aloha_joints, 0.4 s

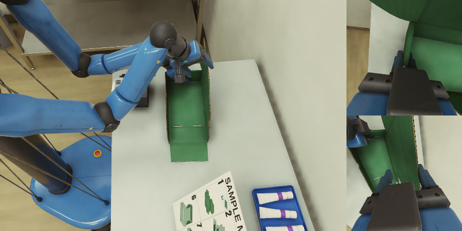R joints -26 39 104 -5 -110 -66, 625 33 1131, 53 17 -83, 85 -6 52, 70. L joints -5 12 103 -3 -83 1, 608 177 903, 53 0 -85, -6 -100 -3, 14. Torso joints 679. Base. Camera 482 -560 1827, 5 51 -86, 100 -9 0
[-0.092, 0.201, 1.793, -0.046, -1.443, 0.020, 0.15, -0.457, 0.685, 1.809, -0.087, -1.915, -1.160, 0.75, 0.679, 0.000, 0.000, 0.000]

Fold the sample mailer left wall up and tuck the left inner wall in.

[-0.098, 0.190, 1.781, -0.055, -1.399, 0.023, 0.12, -0.455, 0.687, 1.802, -0.085, -1.912, -1.160, 0.74, 0.678, 0.000, 0.000, 0.000]
